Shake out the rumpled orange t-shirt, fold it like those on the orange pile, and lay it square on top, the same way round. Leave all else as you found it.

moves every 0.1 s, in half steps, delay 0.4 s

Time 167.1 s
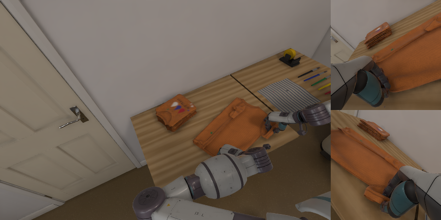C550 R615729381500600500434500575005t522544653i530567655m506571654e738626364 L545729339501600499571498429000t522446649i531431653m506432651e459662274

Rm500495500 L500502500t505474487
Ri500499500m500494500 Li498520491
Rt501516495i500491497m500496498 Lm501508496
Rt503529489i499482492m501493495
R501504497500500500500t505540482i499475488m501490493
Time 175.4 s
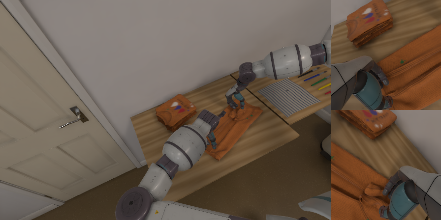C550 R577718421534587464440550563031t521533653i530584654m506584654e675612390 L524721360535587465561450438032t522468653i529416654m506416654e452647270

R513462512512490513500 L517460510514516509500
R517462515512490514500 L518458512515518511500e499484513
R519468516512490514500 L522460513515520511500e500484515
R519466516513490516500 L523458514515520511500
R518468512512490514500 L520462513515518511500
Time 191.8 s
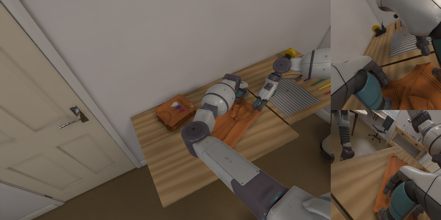C550 R611718417500600500421500438040t522528653i530588654m506588654e716630377 L587726446500600500431500428038t521471653i530413655m506413654e505657335

R497480497 L491454493e480476499
R498482501 L493460494i500499500
R498486501e499488503 L496472495
L497484499
hold
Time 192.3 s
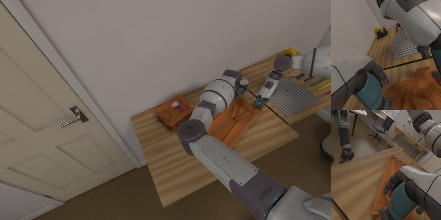C550 R611714417500600500421500438040t522528653i530588654m506588654e717629377 L585717444500600500431500428038t521472653i530413655m506413654e501653335

hold
hold
hold
hold
R492498490t500498500i500502500m500502500 L489500489t500502500i500498500m500497500
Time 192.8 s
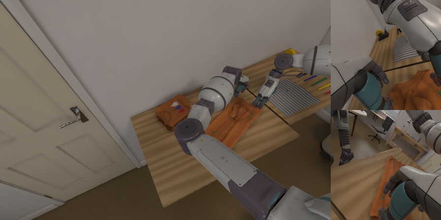C550 R610712417500600500421500438040t522528653i530588654m506588654e717627377 L584712444500600500431500428039t521472653i530412655m506413654e498650335

R478498478 L477500479
R461498468 L463500467
R451498459500498500500 L455500458
R442496452e475494512 L448500450500502500500
R438496447e471492514 L444500445
R434496442500498500500e467494515 L438496441
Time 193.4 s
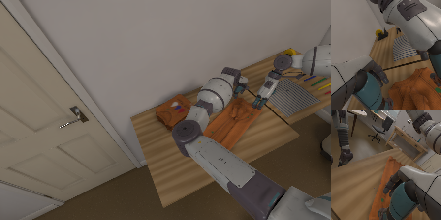C550 R607712414500600500421500438043t521526653i530590655m506590654e717627377 L581712441500600500431500428042t521473653i530411655m506410654e496650333

R432500437e463500515 L431496435e433490436
R433498436e465500514 L428496432e433488430
R438498437e464500512 L427498430e436488427
R440500436500498500500e460502514 L432500432497502499500e443490428
R437500439e455500516 L437496439e449488432
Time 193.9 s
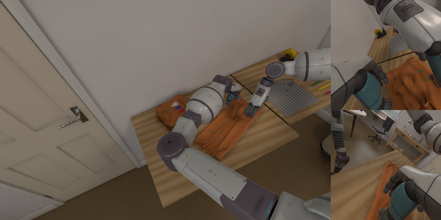C550 R592711400500600500422500437044t521526653i530590655m506590654e710626380 L567711426500600501430500428043t521473653i530410655m506410654e481650320

R435500444499498503500e452500515 L441498444e457490435
R435500444e450500514 L442504446e462490438
R441500448500498500500 L444504451e465488441
R446504451500498500500 L444504451
R441506450 L443506450
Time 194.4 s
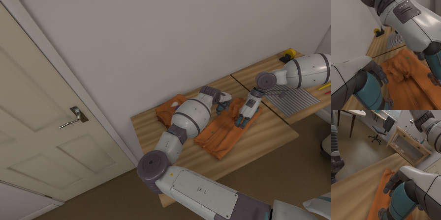C550 R575711384501600500423501436044t521526653i530590655m506590654e699626384 L549710409500600501430500429043t521473653i530410655m506410654e465647301

R439508449501498502500e442506510 L441506448
R437508450501496502500e437502510 L442508448
R440510453e438504507 L441514448
R443512454e439506505 L444516451
R446516457500498500500e441508502 L448516452
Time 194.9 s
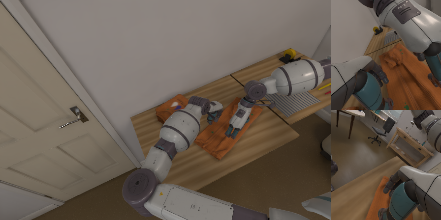C550 R559712370500600500424500435044t521526653i530590655m506590654e685626388 L534711395500600500430500429043t521473653i530410655m506410654e456644284

R453516463e448510499 L457516457
R461514468e459510499 L462520465
R475516476e471510499 L473520476
R485518484e482512499 L481518486
R493518494e491510499 L491516495
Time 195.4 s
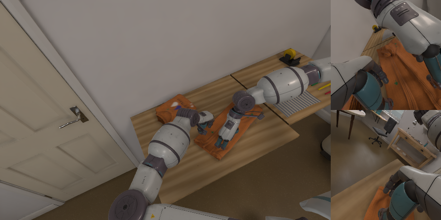C550 R544715358501600500426501433044t521526653i530590655m506590654e669627389 L519715382500600500430500429043t521473653i530410655m506410654e450641267

R499522496e495514498 L497522497
R499522498e499512498 L499522498
R500520500e497512497 L498522501
R499524498500498500500e497516497 L500524500
R497524499e497516497 L501522502
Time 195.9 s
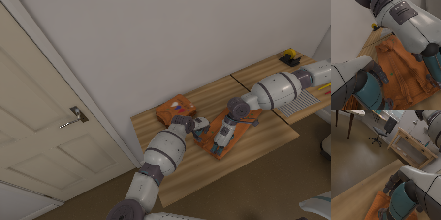C550 R539720353500600500426500433044t521526653i530590655m506590654e661630389 L514720377500600500430500429043t521473653i530410655m506410654e448640260

R499524498e495516498 L499524498
R500522500e497512499 L499522496
R500516500e499508498 L499516498
R500512500e499506498 L499512498
Re500502500
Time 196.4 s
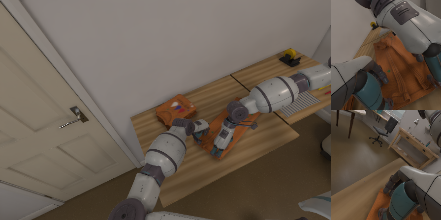C550 R538726352500600500426500433044t521526653i530590655m506590654e660634388 L514726377500600500430500429043t521473653i530410655m506410654e449642261

Lt500501501
Lt501501501
hold
Rt500502500i500499500m500499500 L500506500t501499501i500502500m500501501
R503506501t500504500i500498500 L501506502t501497499i500503499
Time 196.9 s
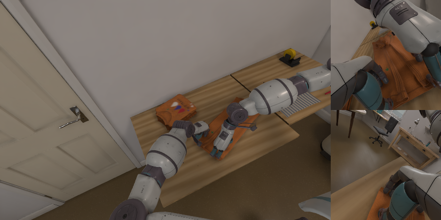C550 R538728352500600500426500433044t522526653i530590654m506590654e659636388 L514729376500600500430500429043t521473653i530410655m506410654e449644261

Rt501512498i500493499m500496499 L501506504t501490498i500507498m500503499
R503506503t502523495i500486497m500493498 Lt502481495i500512497m500506498
R503506503t503533490i500479494m501488497 L501506504t502475493i500516496m500508497
R503506503t503529490i500481494m501489497 L503504503t503471490i500518495m500510497
R503502503t502518493i500487496m500491498 Lt502478492i500515496m501508498
Rt501511497i500490498 L501500502t502486496m500506499
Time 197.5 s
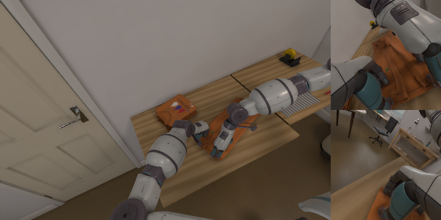C550 R538729352500600500426500433035t522532652i530586654m506588654e660636388 L514729377500600500430500429034t521468652i530415653m506413654e449644261

R501500502t501510497m500496500 L501500504t501488496m500505500
R501502502m500496500 L503502503t501488496i499512497
R501504504t500508498i499490498m500496501 L503502503t501490497m500504500
R504504505t500507498i499491498 L503502503t501491497
R504502505t500510497i499489497m500496499 L503502503t501489497i500513497m500504500
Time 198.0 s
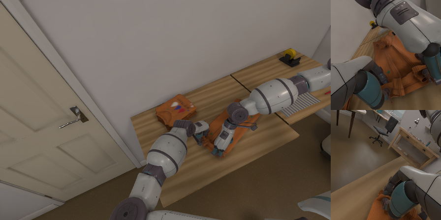C550 R539729353500600500426500433002t523552648i530574652m506576651e661636388 L514729378500600500430500429003t523447648i530426652m506424651e449644262

Ri500489497m500496499 L503502503
R503504503t501513496i500487496m501495499 L503502503t501484494i500515495m501506499
R503504503t501517494i500485495m501494499 Lt502480492i500518493m501507498
R504504505t502521491i500482493m501492497 L503504503t502478490i500519492m501508497
R504504505t502523490i500480492m500491497 Lt502476490i499521492m500508497
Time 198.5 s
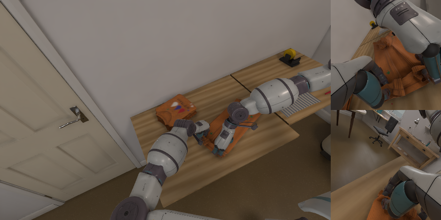C550 R540729354500600500426500433001t523552649i529573653m506573652e661636388 L515729378500600500430500429002t523449649i529427653m506426652e450645263

R506504504t502524489i499479492 L503504503t502475489i499521491
Ri498478492m500492497 L503504503i499522491m500508497
R503506503500500500500t502525488i498477491m500492496 L504504505t502474488i499523490m500509496
Rt503526488
Ri501477490m501492496
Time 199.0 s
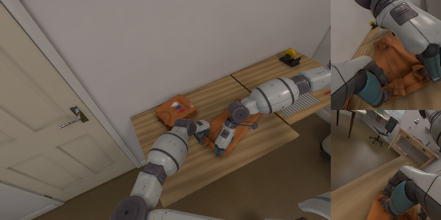C550 R540729354500600500426500433000t524553650i531573653m506570652e662636388 L516729379500600500430500429000t524448650i530427654m506429653e450645263

R501506504m501492497 Li500524490
Rt503527487i500476490 Lt503474488
hold
Rm501492496
hold
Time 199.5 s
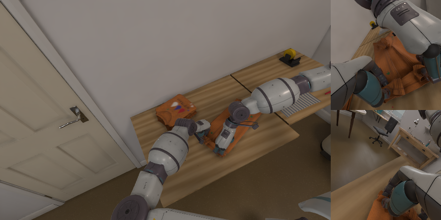C550 R541729355500600500426500433000t523553650i530572654m506569652e663636388 L516729379500600500430500429000t523448650i528427654m505430652e450645264

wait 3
R505498507 L502496506
R511490511 L506488510
R517478515 L513478516
R520470518e523476504 L518468519t503473488m501508497
R521464520e525474503 L523462521
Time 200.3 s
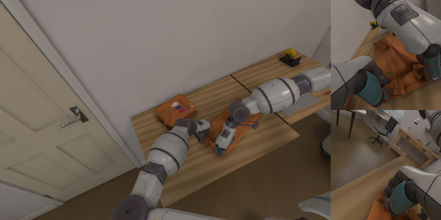C550 R541729355500600500426500433000t523553650i529572654m506568652e663636388 L516729379500600500430500429000t523448650i528427654m505430652e450645264

R522464522e527476502 L526460522i501525490
R523466521 L529462523t503473487i501526490m501509496
R526466522 L529464523
R525462524 L527464524t501472487m501509496e506490530
R524458527498500501500 L529462525i495525489e507488534
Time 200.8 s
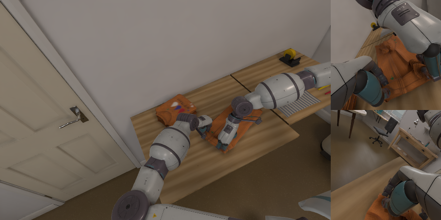C550 R545723359500600500426500433000t523553650i529572654m507568652e668632389 L520722383500600500430500429000t523447650i528426654m505430653e451644268

R529458529496500501500 L529462525499500503500
R531458529496500501500 L530460527497500503500t502472487
R535460533497500503500e543486496 L533456530495500504500i498527489m501507497
R538460535495500504500e547486494 L536458531495500504500t503472486
R538460535493500505500e548492491 L539460532496500506500m501508497
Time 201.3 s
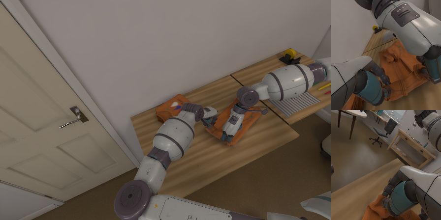C550 R551713365499600500426499433000t523553650i529572654m507568652e676627389 L527712389500600500430500429000t524446651i533428655m506434652e452642275

R537462533493500505500 L538464535494500507500t502471485
R538466530493500505500 L536468537494500507500t502471486
R538472530494500507500 L536474537494500507500m500509496
R538478535496500506500 L536478537494500507500
R539488534495500504500e539502489 L538486536493500505500t502470486i493525489
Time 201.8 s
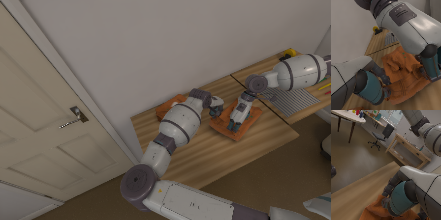C550 R560701373495600496426494433000t523553650i529572654m507568652e688624387 L536701397496600496430495429000t524446651i536429655m506433653e456640288

R538498535493500505500e532508489 L538496536494502507500t502470485e536490557
R536508535494500507500e530518488 L537504533494502507500i495527488e537490554
R534514536492500507500e527524487 L536510535494500507500
R534518536492500507500 L535520533494500507500t503469485i503530487
R536522535492500507500 L536524535493500509500
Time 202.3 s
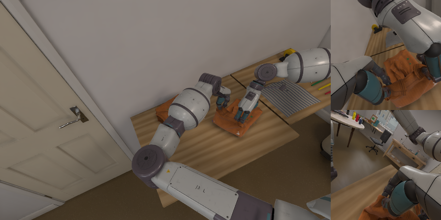C550 R570694382490599492427487433000t522553650i529572654m507568652e700626384 L545695407491599490431487429000t523446651i533429655m505435653e464638304

R538524535492500507500 L535526533493500509500
R539528534492500507500 L537530533493500509500m501507496
R538532530493500509500e518526486 L538532530493500509500
R533534530493500509500e514524488 L536532531493500509500
R533536530492500507500e511528489 L533532530493500509500
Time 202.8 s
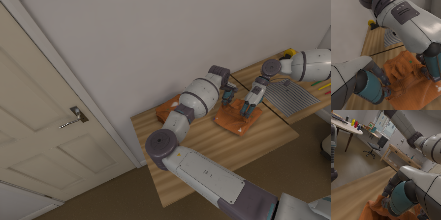C550 R579698391483597485428477434000t522553650i529572654m507568652e707632381 L555698415484597484431477431000t525446651i532428656m505436652e475637318

R531536529492500507500e507530491 L530532527492500507500
R529530529494500507500e505524491 L530530527494500507500
R529528529494500507500e504522490 L528528527495500509500
R532530526492500507500e501524491 L529530525493500509500
R532534526492500507500e499526492 L530530527493500509500
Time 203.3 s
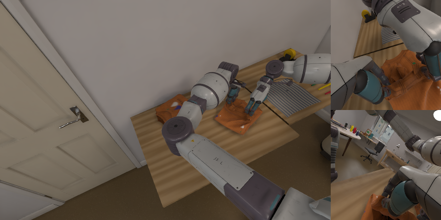C550 R588706399475594478430467436000t522553650i529572654m507568652e711640377 L564706423477594476434467433000t525446651i532428656m506436652e489639331

R528534527493500509500e495526493 L533530528493500509500
R525534524493500509500 L530530527493500509500
R524530523494500507500 L525526524494502507500
R519524516495500504500 L517520517496502506500
R513516510497500503500 L513512510498500505500
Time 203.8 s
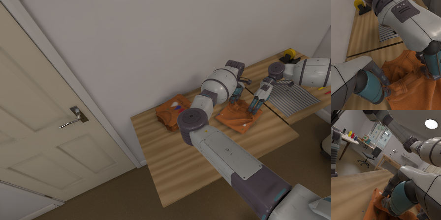C550 R596714406469590471433457439000t522553650i529572654m507568652e712647375 L571714430470590469436457436000t525446651i532428656m506436652e503641341

R506508504e498516494 L507506506
Re500510496 L503502501
hold
hold
hold
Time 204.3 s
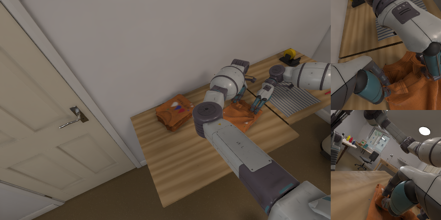C550 R602721411463587466436450442000t522553650i529572654m507568652e710653374 L577720435465587464439450439000t525446651i532428656m506436652e517642348

Rt503527488m500492497 Lt502470485
Rt502516493i500485494m500498499 Lt500482492i497519492m501500499
Rt500494500i500501498m499509501 Lt498505499i498501497m500488501
Rt499479503i500512500m500517502 Lt497522502i498488499m500479503
Rt499476503i500514501m500517502 Lt498525502i499487499m500481502
Rt499479502i500513501 Lt498523502i500486500m500486501
Rt500492501i500505501m500504500 Lt499509500i500495500m500495500
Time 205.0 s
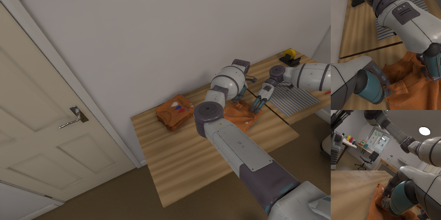C550 R602721411463587467436450442000t522553650i529572654m506568653e710654374 L577720436465587465439450438000t524446651i532428656m506436652e518642348

Rt500499500 Lt500501500m500499500
Ri500499500m500499500
hold
hold
hold
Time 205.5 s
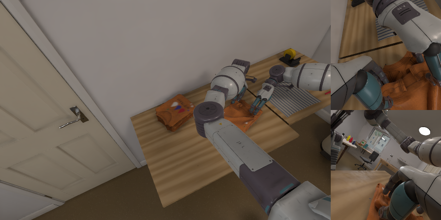C550 R602721411463587467436450442038t521529653i530587655m506586655e710654374 L577720436465587465439450438038t521472653i530414654m506413654e518642348

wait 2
R501500502
R504500505 L504498505
R509500507 L508498510
R516500513 L517498515
R523500519 L521498520
R527500524 L527498524
R529500525 L528496526
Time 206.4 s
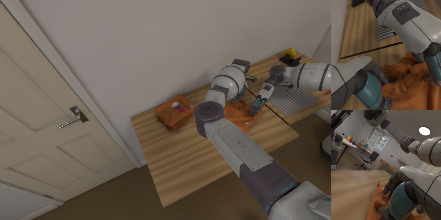C550 R602721412463587467436450442035t522530653i530586655m506585655e709654374 L578720436465587465439450438035t521470653i530414655m506414654e518642348

R527498524e500492504 L526496522e538490515
R522498522e498490505 L523496519
R515496516 L518496512
R511496511t500499500i500501500m500501500 L510496509t500501500i500499500m500499500
R504490505503500497500 L506488504503500497500
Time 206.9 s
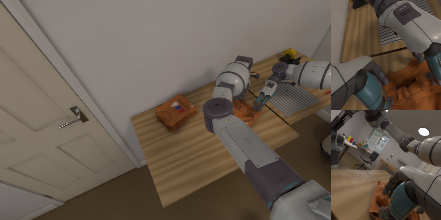C550 R609721417463587466436450442035t522530653i530586655m506585655e710654374 L584719442465586464439450439035t521470653i530414655m506414654e527642351

R500484500504500494500 L500482500506500493500
R496472495509500490500 L495472498509500490500
R494462496512500487500 L494464496512500487500
R494456496515500483500 L494458496516500485500
R493458494517500483500e519450505 L495458493517500483500
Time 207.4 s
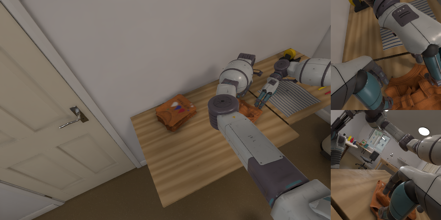C550 R612719420464587468435451441037t522529653i530586655m506586655e710652374 L587717445466587465439451438037t521470653i530413655m506413654e532640353

R493456494515500483500e517450506 L497460493517500483500
R496458495513500484500e515456505 L494464491515500483500e443498476
R498470494510500487500e510468503 L495474493510500487500
R497476497508500493500 L497478497507500491500
R499490498505500496500 L501490497504500494500
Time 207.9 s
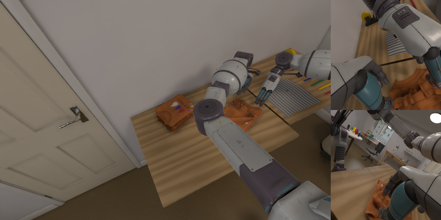C550 R611710420476595479430468436037t522529653i530586655m506586655e714643375 L586708444477595478433468433037t521470653i530413655m506413654e518639349

R501498502
hold
hold
R489500489501500497500t500498500i500502500m500502500 L490500491502500499500t500502500i500498500m500498500
R478498478503500497500 L477500481503500497500
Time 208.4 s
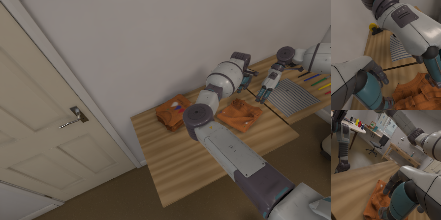C550 R611704419485598487428480434037t522529653i530586655m506586655e717635376 L586702443485598486431479431037t521470653i530413655m506413654e508639344

R465500467504500494500 L462500470506500493500t500502500
R458502461508500493500e490488508 L452502461507500491500
R449502454509500490500e487484510 L444504456509502490500
R446498451509500490500e483484511 L440506453509502490500
R444496447509500490500e477484513 L442504452509500490500
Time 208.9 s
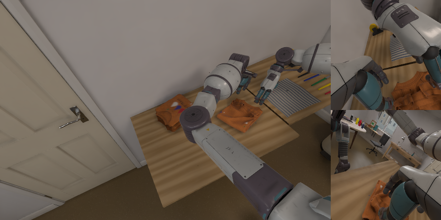C550 R608704416486598488427482434040t521528653i530588655m506588655e717635376 L583702441487598487431482430040t521472653i530412655m506411654e504640342

R447496448509500490500e475484514 L445502453507500491500
R449496454508500493500e473484513 L450502455507502491500
R452498457506500493500 L454502460507502491500
R457502463506500493500 L459506463505502491500
R462510465506498493500 L462512465505502491500
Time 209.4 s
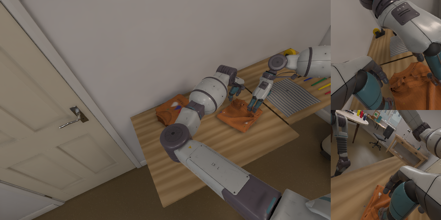C550 R595704404496600496426494433041t521527653i530588655m506588655e712631379 L569703429495600496429494430041t521472653i530411655m506411654e485644326

R463514467506498493500 L461518468506502493500e462510448
R465520467506500493500e467492513 L460520471506500493500e465508450
R468524468506500493500 L462524470505500491500e469512450
R467524472507498495500 L465528473505500491500
R471524475507498495500 L471526475504502494500
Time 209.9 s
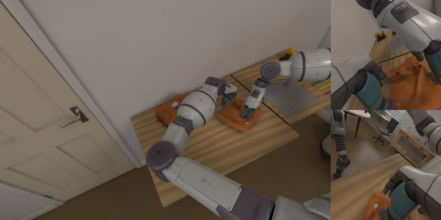C550 R584705394503600502426504433041t521527653i530588655m506588655e704628382 L558705419503600503428504431041t521472653i530411655m506411654e472648310

R473522476505498496500 L477524479505502496500
R480518482503500497500 L481518484
R487516488 L486516486501500497500
R493508494502500499500 L493506494
hold
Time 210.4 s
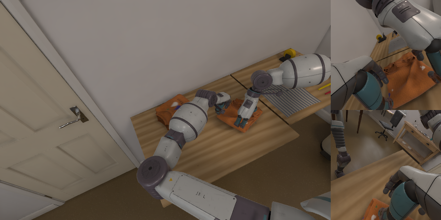C550 R575711386509599508427512432041t521527653i530588655m506588655e695628385 L550711412508599508428512432041t521472653i530411655m506411654e464651298

hold
hold
R503506501 L502506499
R503512501498498501500 L503512501
R503520503 L503520503
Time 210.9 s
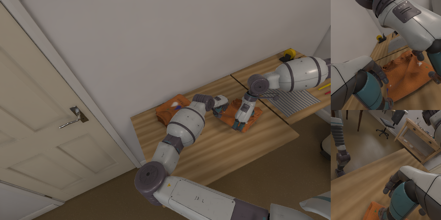C550 R573713384510599510428514432041t521527653i530588655m506588655e691628386 L547713410510599509428514432041t521472653i530411655m506411654e462652293

R504526505499498503500e501512497 L502524506
R505530507499498503500e501514497 L502530506
R503530507497498503500e500518496 L504530505
R501532504 L504532505498500501500
R501530504499498503500 L502530506
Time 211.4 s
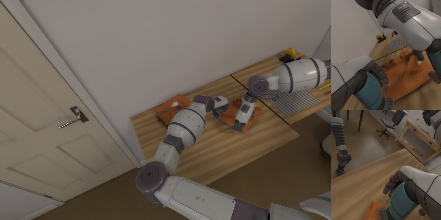C550 R573716384510599509428513432041t521527653i530588655m506588655e691630386 L548716410510599509428514432041t521472653i530411655m506411654e463654293

R501530504499498503500 L501530504
R500524506499498503500 L501526504501500502500
R501520504498498501500 L501520504
R501516504 L502516499
R501508502 L500508500
